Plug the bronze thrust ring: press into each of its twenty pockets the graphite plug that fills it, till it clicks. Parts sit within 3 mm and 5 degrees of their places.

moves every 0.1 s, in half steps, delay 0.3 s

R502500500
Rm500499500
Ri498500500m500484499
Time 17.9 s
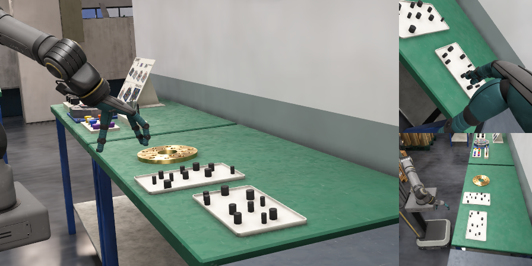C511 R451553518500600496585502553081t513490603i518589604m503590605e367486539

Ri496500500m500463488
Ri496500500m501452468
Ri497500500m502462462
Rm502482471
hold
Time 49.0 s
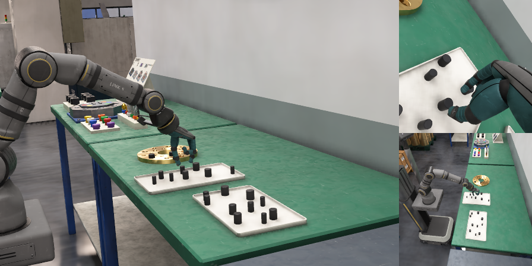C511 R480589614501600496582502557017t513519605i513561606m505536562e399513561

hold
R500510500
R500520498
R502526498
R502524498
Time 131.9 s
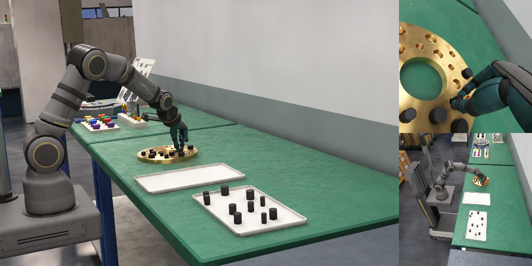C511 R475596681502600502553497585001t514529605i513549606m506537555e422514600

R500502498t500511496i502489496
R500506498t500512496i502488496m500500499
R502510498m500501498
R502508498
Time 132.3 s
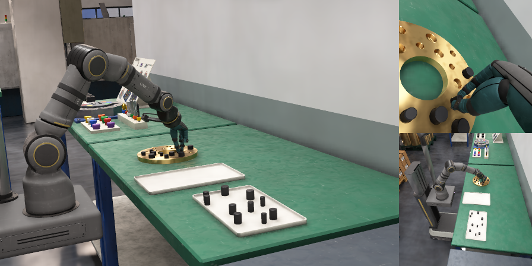C511 R475596681502600502553497585001t514529606i513549606m506537555e422514601

R502508498
hold
R504500498
R504496498
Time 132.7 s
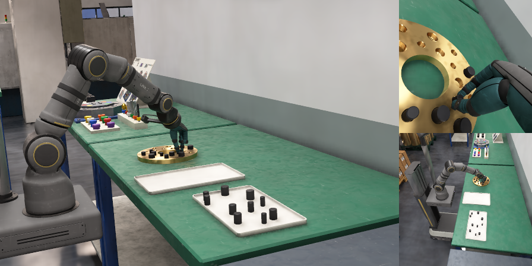C511 R475597681503600502553497585001t514530605i513549606m506538554e422515601

R504494498
hold
hold
R504492498t499509497i501491497m500500499
R504486498t500503499i501497499
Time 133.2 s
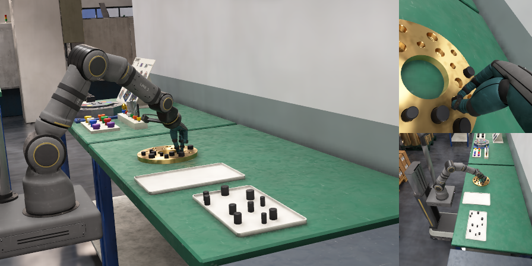C511 R475596681502600501553498585001t514530605i513549606m506538554e422515601

R506472496500502498500t500499500i500501500m500500501
R509460489500504498500t500499500m500500501
R521462475500508500500t500498500i499503500
R538470456500512502500t500493500i499507500m500500503
R552478437500516502500t499491499i499509499m500499505
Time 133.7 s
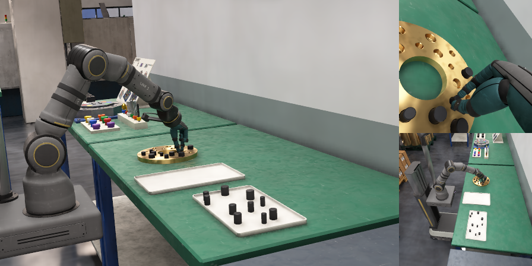C511 R475594681503600502553497585002t514529605i513548606m506538553e421514600

R560482422498520500500t500493499m500499503
R563486410498522500500t499496499m500500502
R565486402498522500500i500502500m500499503
R562490396498522502500
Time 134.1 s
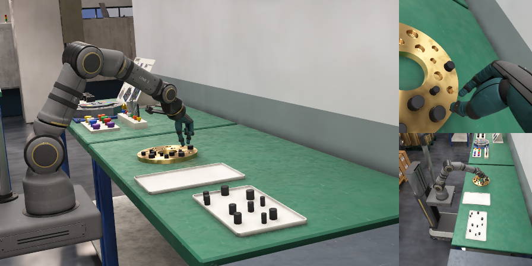C511 R481588673502600501559498580009t513524605i513554606m506538556e420512597

R558492391498522502500m500499503
R550496389498522500500
R546498387498522500500m500500502
R542498385498522500500e496496468
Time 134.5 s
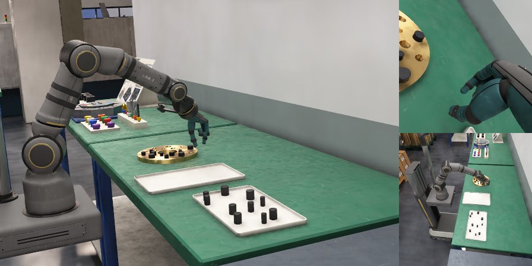C511 R493586656502600500570499571015t513520604i512559605m506536560e419511591

R541498383498522502500
R537498384498522502500
R531496384498522500500
R523496382498522500500
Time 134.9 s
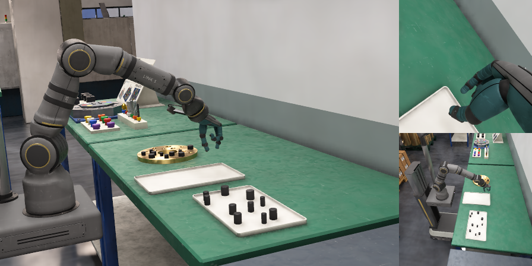C511 R502585635502600499580499560015t513520604i512559605m506536562e418510586

R517498381498524500500
R509500377498524500500
R503502378498522500500
R497504386498520502500
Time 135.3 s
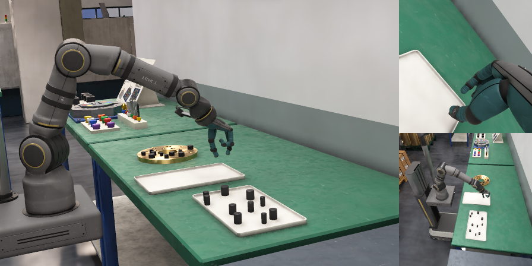C511 R508585613501600498588500548015t513520604i512559605m506536562e417510581

R496506398498520502500
R495506414498518500500
R494508428500514500500
R493510446500510500500
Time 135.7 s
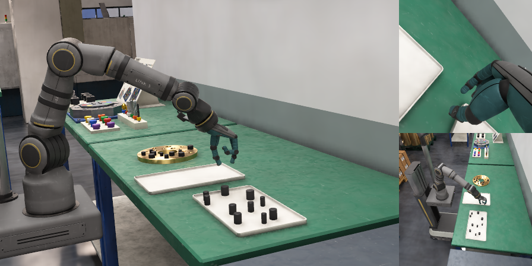C511 R509585590500600497594501534015t513520604i512559605m506536562e414509577

R494512462498508502500
R497514480
R498516494
R498514500500500500500
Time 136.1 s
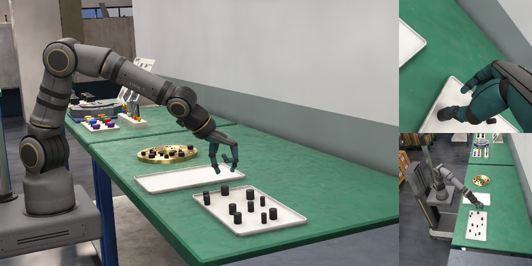C511 R508587576499600497597501525015t513520604i512559605m506536562e413509574

R500510500
hold
R502502500
hold
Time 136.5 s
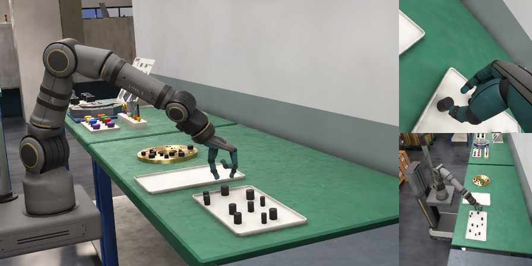C511 R507589573499600496597502523015t513520604i512559605m506536562e414509574

hold
R500510502t500497500i500502500
R500520502
R500526502i500502500
R500524500
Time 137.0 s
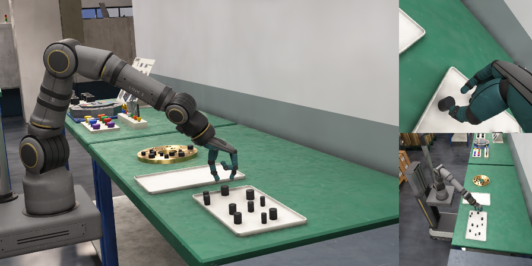C511 R507590573499600496597502523015t513520604i512559605m506536562e414509573

R498520500
R500516500
hold
hold
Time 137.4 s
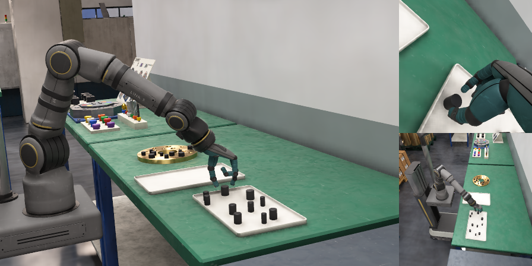C511 R507595573499600496597502523018t512517604i513561605m506536562e416510572

R500500500
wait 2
Rt500505500i500495500
hold
R502502500i500494500
Rt500504500i500494500
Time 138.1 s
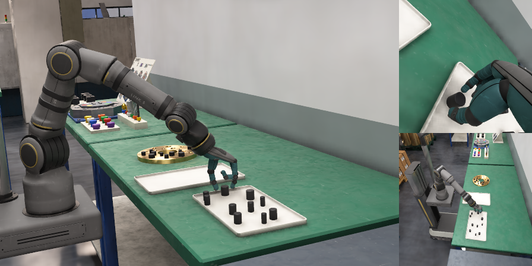C511 R507596573499600496597502523019t512517604i513561605m506536562e416511572

Rt500503500i500494500
Rt500503500i501494500
Rt500501500i500497499
Rt501505499i501493498m500500498
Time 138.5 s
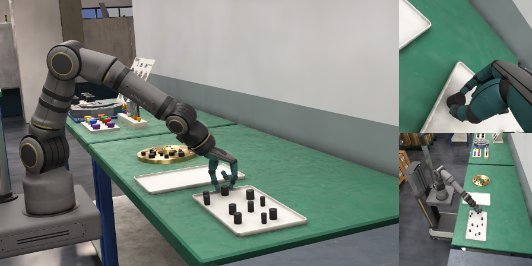C511 R507597573499600496597502523011t513522604i513555606m506536562e417511572

R500494500t501506498m500500497
R498486500t501509498i501492498
R500474504m500500497
R503462512500498500500m500500497
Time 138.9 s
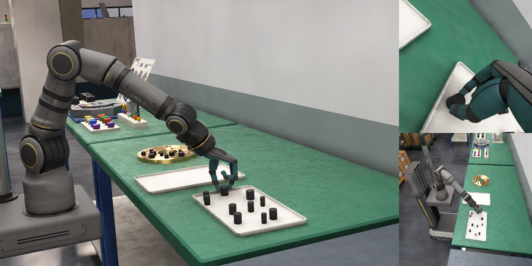C511 R507597573499600496597502523009t513522605i513552606m506536562e417511572

R506458532500494500500t500507499
R509462560500492500500
R509470584500490500500m500500497
R504478602500486500500
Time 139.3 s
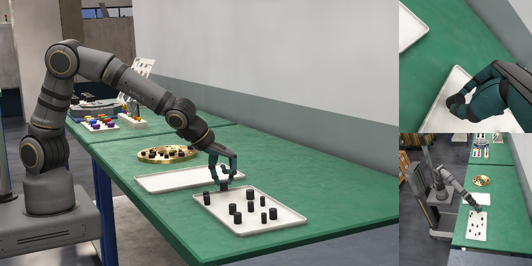C511 R507592574499600496597502523008t513523604i513552606m506536559e415510573

R496484612500484500500
R491486619502486500500
R487490621502486500500m500501499
R485492619502486500500
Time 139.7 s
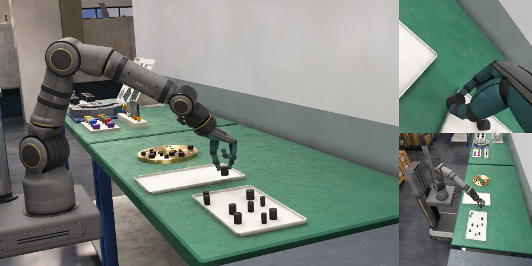C511 R508586588499600496595502530009t513523605i513552606m506536556e414509578

R479494619500484500500
R471494622500484500500
R461494624500484500500
R455494623502486500500
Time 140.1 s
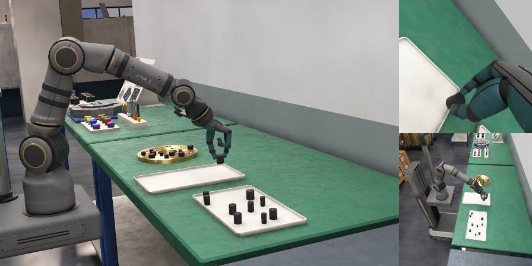C511 R506584611500600496592502539009t513523605i513552606m506537554e414508583

R449498617502486500500
R446500611500486500500
R442502607500484500500
R438502604500484500500
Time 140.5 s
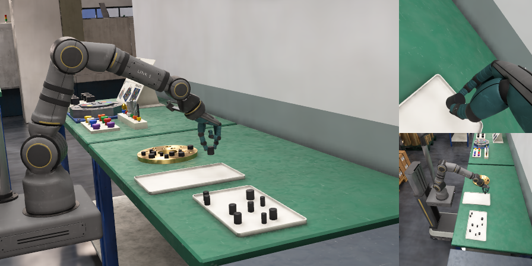C511 R499583634500600496588502548009t513523605i513552606m506537554e413508588

R432502600502484500500
R423502593502484500500
R417502589500486500500
R413502587500486500500
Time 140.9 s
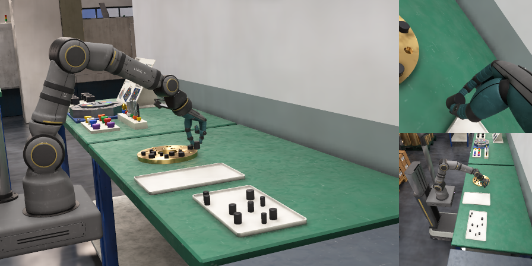C511 R488583655500600496583502556009t513523605i513552606m506537554e412508593

R411502587500486500500
R409504583500484502500
R410506577500484502500
R414506571500486500500
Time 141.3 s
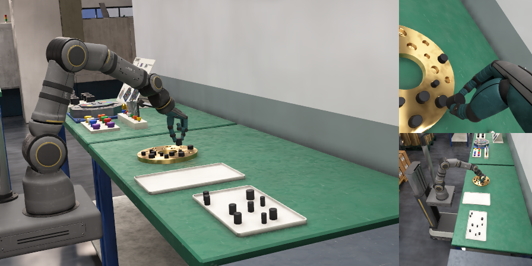C511 R473584673501600496577501564009t513523605i513552606m506537554e409508598

R423506558502488500500
R432508544502490500500
R448508531502492502500
R461508520500494500500e502504508
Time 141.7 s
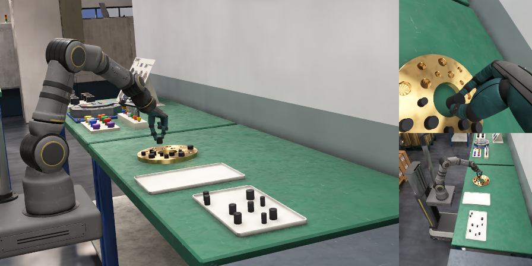C511 R455585688501600496570502571009t513523605i513552606m506537554e408509603

R477510511500496500500
R488512503
R496512500
R502510498
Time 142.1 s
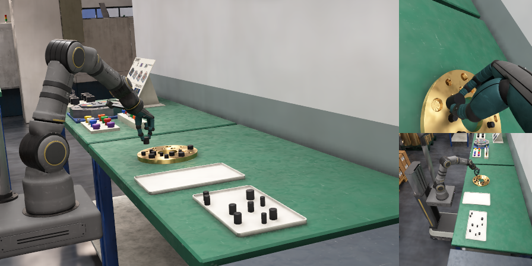C511 R444587695501600497566502575009t513523605i513552606m506537554e407510605

R504508498
R502504496
hold
hold
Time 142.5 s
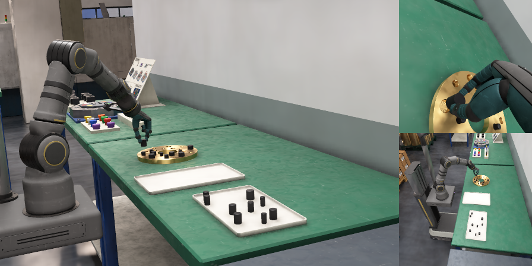C511 R442589696502600497565501576009t513523605i513552606m506537554e407510606

hold
R504508502
R506516502
R504520504
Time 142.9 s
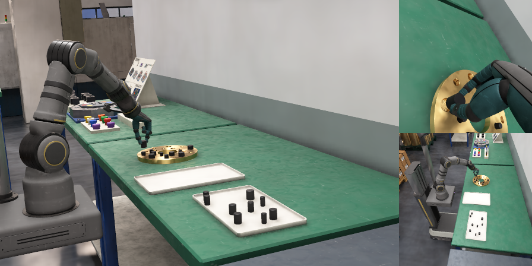C511 R442590695501600497565502576009t513523605i513552606m506537554e407510606

R502516502
hold
hold
hold
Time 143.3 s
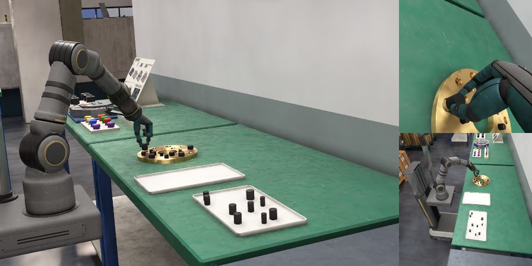C511 R443593696501600497565502576009t513523605i513552606m506537554e408511607

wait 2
R500500498
R500502496
R500506496
R502508498
R502510498t501508498i501494498
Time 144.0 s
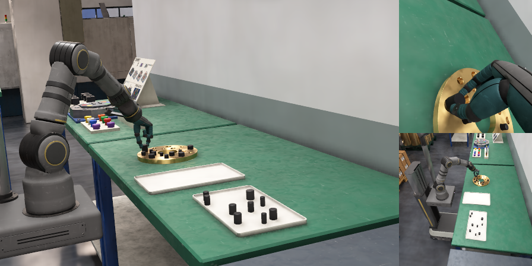C511 R443593696501600497565502576009t513523605i513552606m506537554e408511608

R502510498
hold
hold
hold
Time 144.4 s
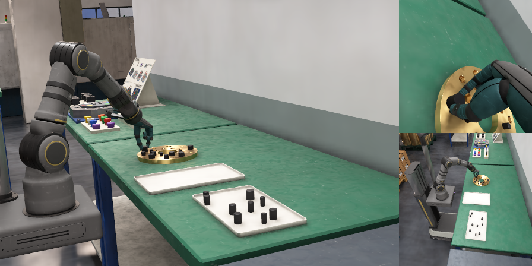C511 R443595696501600497565502576009t513523605i513552606m506537554e408511608

R502504500t501509498i501492498
R502508500t501510497m500500499
R502510500i501491497
R502508498
R502508498
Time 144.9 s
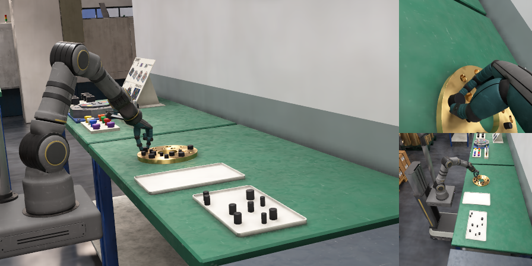C511 R443596696501600497565502576009t513523605i513552605m506537554e408512609

Ri501492498
R502500500
R502494500
R504494500
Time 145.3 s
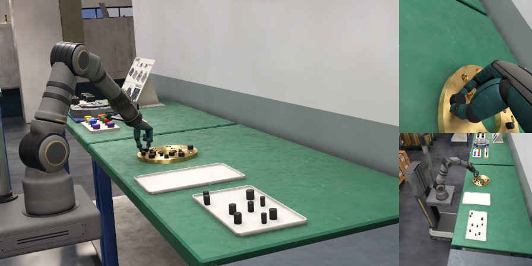C511 R443597696502600497565501576008t513524604i513552605m506537553e408512609

hold
hold
hold
R502494500t500505499i500496499
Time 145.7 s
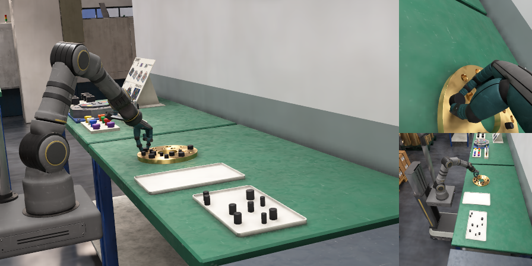C511 R443596696501600497565502576009t513523604i513552606m506537553e408512609

R502488500t500501500i500501500
R506476498t500499500
R514466493500502500500t500499500i500502500
R533464484500506500500t500498500i500503500
R555468473500508500500t500493500i500509500m500499504
R578474461500512500500t500495500
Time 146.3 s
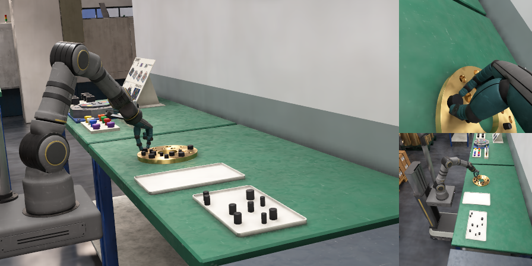C511 R443595696502600497565501576010t513522605i513552606m506537553e408511608

R594478455500512500500t500497500i500506500m499500505
R601484444500514500500i500502500m499500505
R600490434500514500500m499500505
R600492424500516500500m500500504
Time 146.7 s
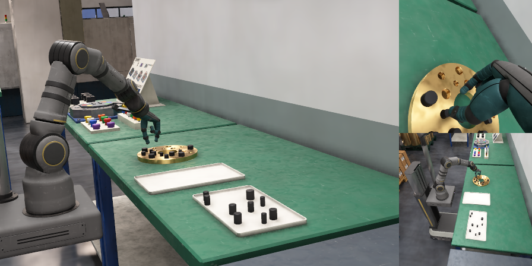C511 R452589692501600497569501572017t513518604i513559606m506536556e409510605

R600490420500516500500
R598490418500516500500
R591490417500516500500
R585494411500516500500
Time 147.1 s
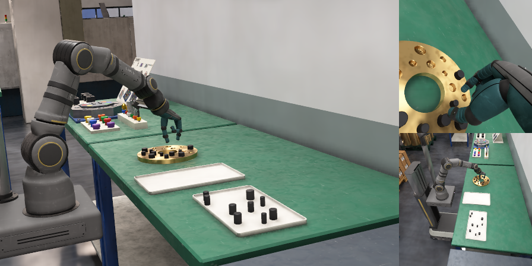C511 R471586680501600497575502566019t513517604i513561606m505536561e413510601

R581496405500516500500
R577496401498514500500
R572494400498514500500
R568496398500516500500
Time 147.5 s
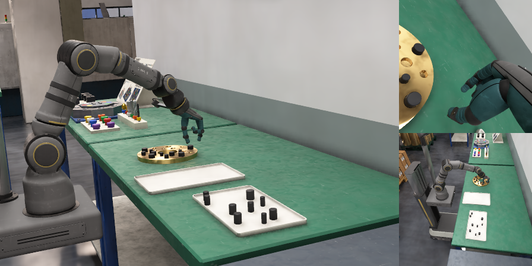C511 R489585664500600497582502557019t513517604i513561606m505537562e417511597

R566498394500516500500
R560500392500516500500
R556500393500514498500
R548498389500516498500
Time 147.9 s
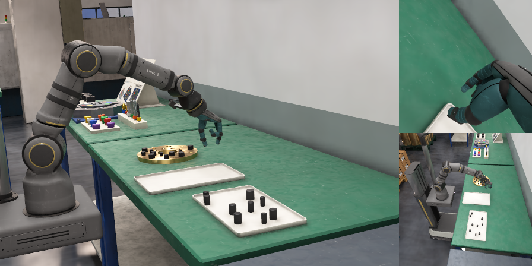C511 R503584646500600496587502549019t513517604i513561606m505537562e420511591

R544496385500516500500
R538498386500516500500
R532500386500514500500
R525502382498514500500e506506460
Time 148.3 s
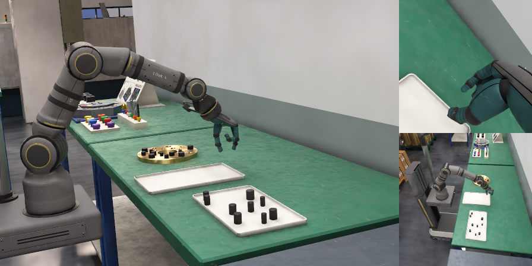C511 R514584625500600496592502540019t513517604i513561606m505537562e423512586

R523502378498516500500
R521504379500516500500
R519504385500516500500
R514506391500514500500
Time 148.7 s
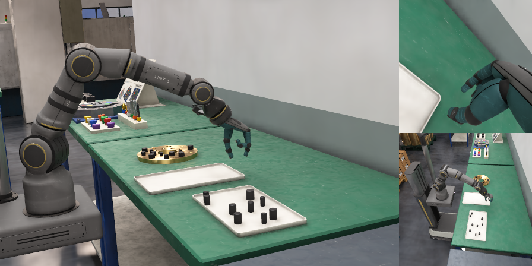C511 R520584603499600497595502531019t513517604i513561606m505537562e424513579

R508508397500514500500
R503510410500512500500
R498508424500510500500
R495510442498508500500
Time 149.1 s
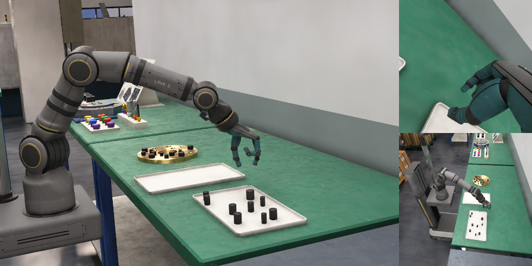C511 R523585581499600497598502521019t513517604i513561606m505537562e425515572

R496510458
R497514478
R497516490
R500514496
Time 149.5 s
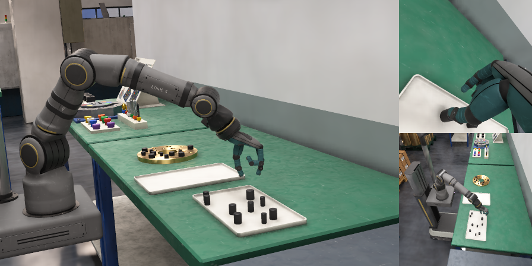C511 R523586566498600497599502514019t513517604i513561606m505537562e425516567

R500510498
R502506498
hold
R500502500
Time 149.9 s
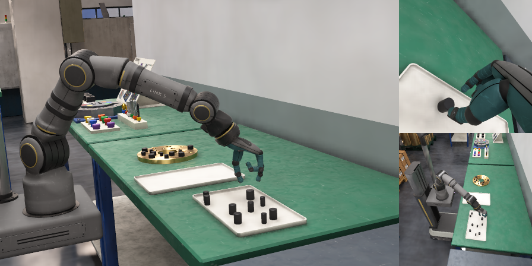C511 R523589563498600496599502513019t513517604i513561606m505537562e425517566

hold
hold
hold
R502510500
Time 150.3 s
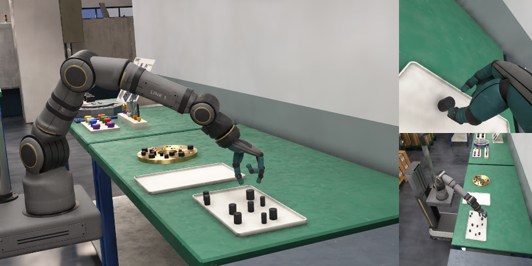C511 R523590562498600496599502513019t513517604i513561606m505537562e426517566

R502520498
R502526500
R500524502
R498520502
R498516500
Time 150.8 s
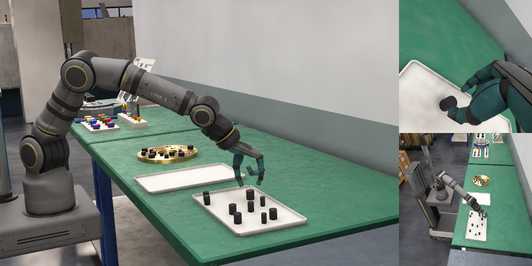C511 R523592562498600496599502513019t513517604i513561606m505537562e426518565

hold
hold
hold
Rt500503500i500496500
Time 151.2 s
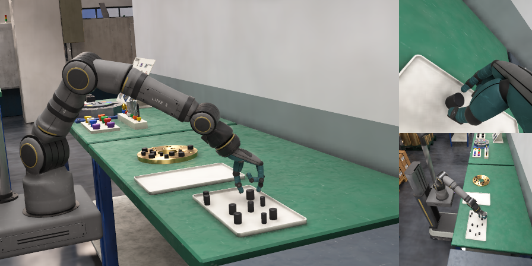C511 R523596562498600496599502513019t513517604i513561606m505537562e427519565

Rt500505500i500494500
R502500500
Rt500504500i500494500
Rt500504500i500494500
R500500500t500504500i500494500
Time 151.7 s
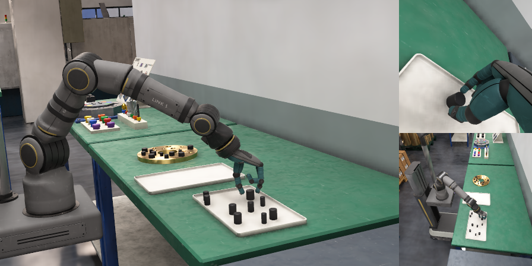C511 R523596562498600496599502513014t513520604i513558606m505537562e427519565

Rt499500500i500497499
Rt500504499i501494498m500500499
R500498500t500507498i501492497m500500497
R500490500i501493498
